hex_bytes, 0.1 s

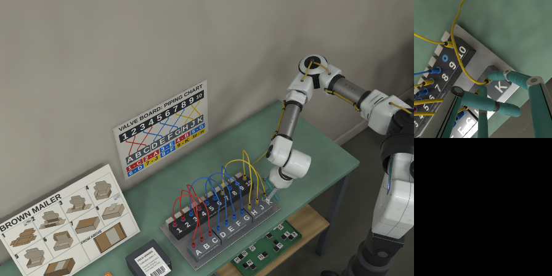R 192 1476 1062, -28 92 28, 64 40 -66, 44, tips 0 53 154, 14 8 200, -14 8 200. Base. Camera 1565, -1 74 67, 100 2 0

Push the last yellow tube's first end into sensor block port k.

800800800800800800CD1800800800800800800800800800800800800
